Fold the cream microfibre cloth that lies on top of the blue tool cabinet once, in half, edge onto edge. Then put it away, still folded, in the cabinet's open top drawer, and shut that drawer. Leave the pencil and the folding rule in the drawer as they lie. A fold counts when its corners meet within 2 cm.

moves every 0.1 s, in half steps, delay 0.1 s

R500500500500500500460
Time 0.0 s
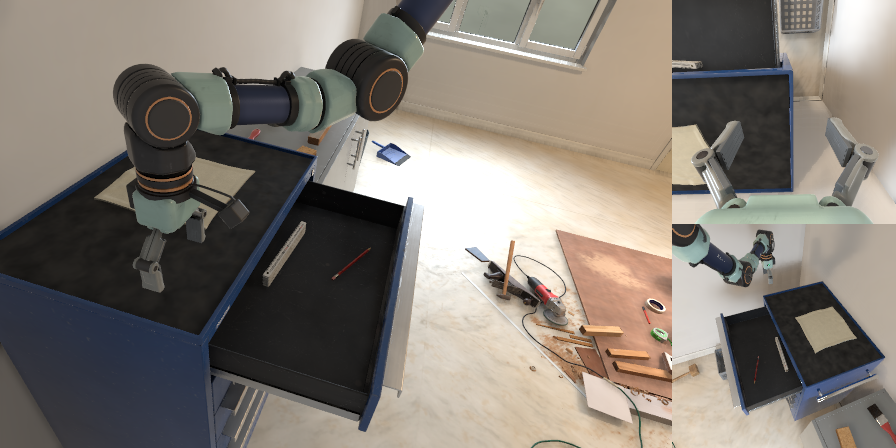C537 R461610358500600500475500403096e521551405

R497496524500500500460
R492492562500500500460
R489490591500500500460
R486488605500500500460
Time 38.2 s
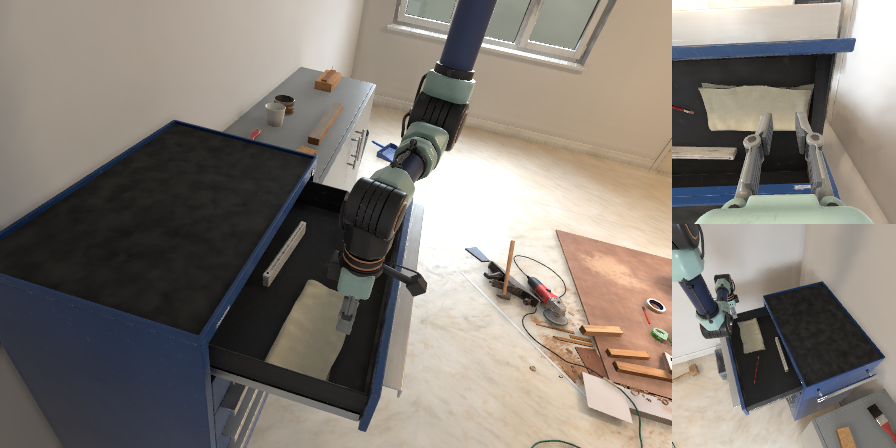C537 R528640365499600499475499403028e563574434

R608494487
R611498487
R608508487
R600524485
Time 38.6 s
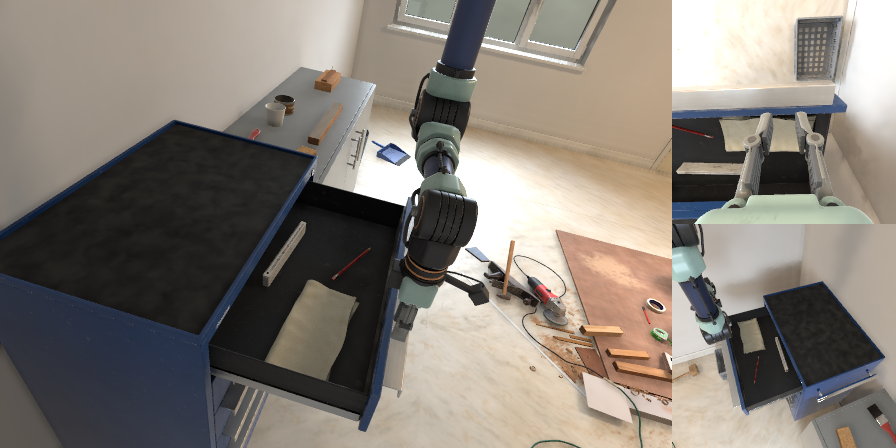C537 R554639362499600500475500403028e565574438

R580554488
R546578492
R512572499
R489552505
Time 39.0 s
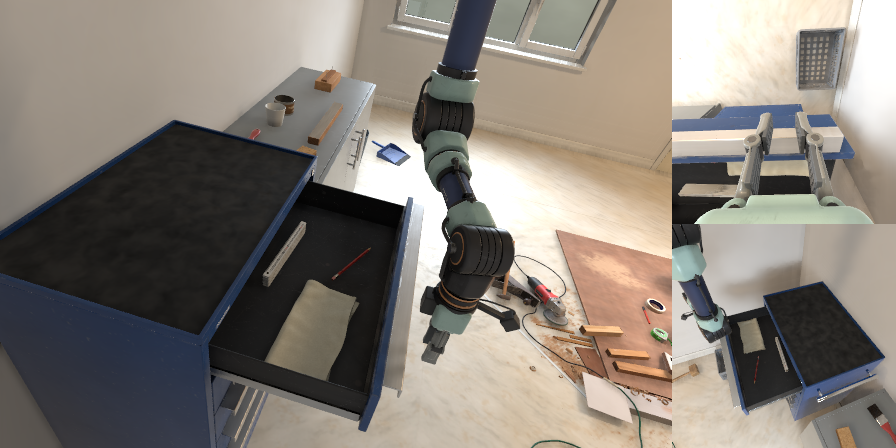C537 R568651360499600500475500403028e565574435

R486528505
hold
R500500500
hold
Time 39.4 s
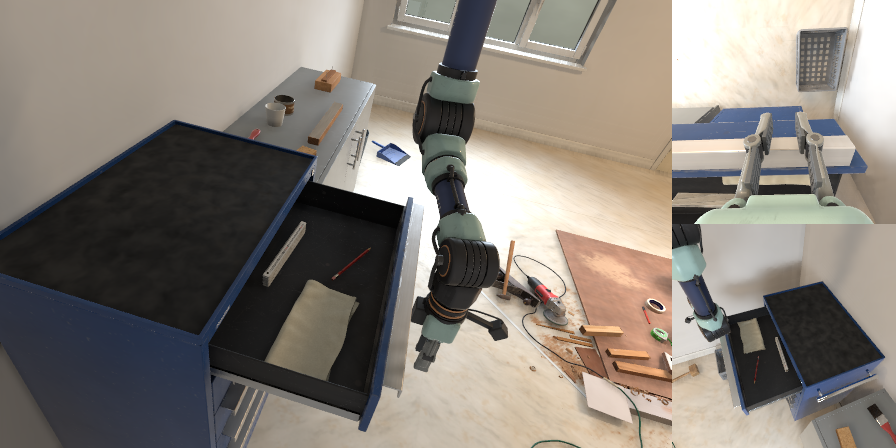C537 R566656361500600500475500403028e565574433

R496500501
R477502506
R453502514
R431502520
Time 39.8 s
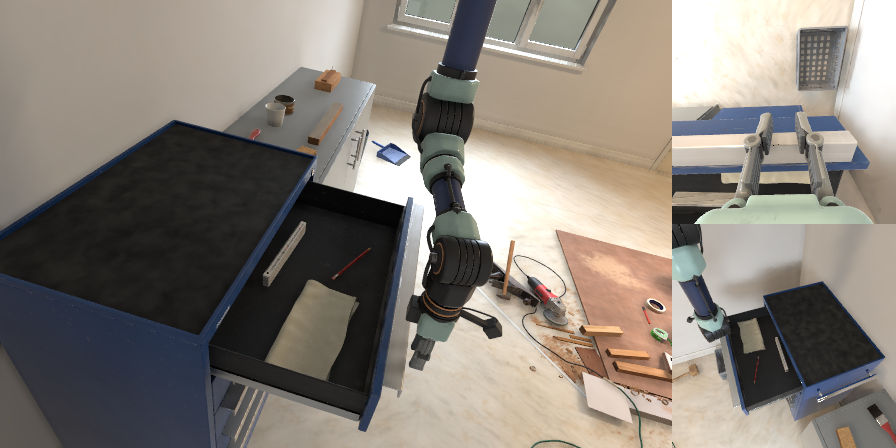C537 R563657362501600500475500403028e565574434

R413500523
R401502526
R407502524
R411502524
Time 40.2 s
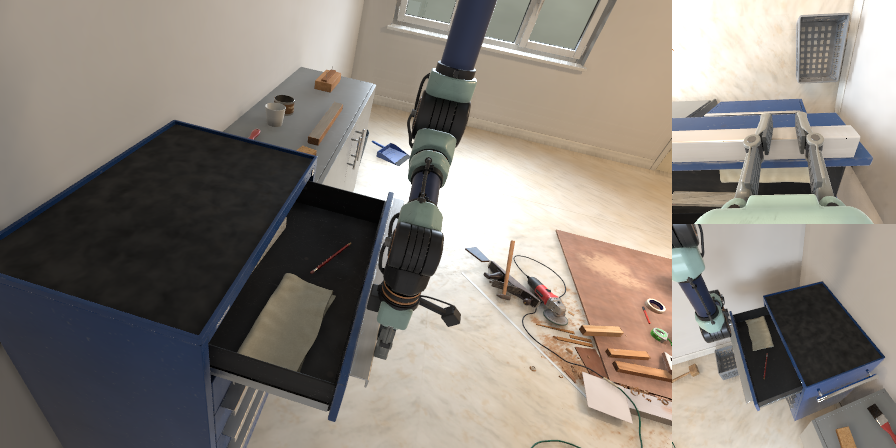C537 R546657366501600500475500403028e565574436

R409502523
R410502525
R411502524
R413502523
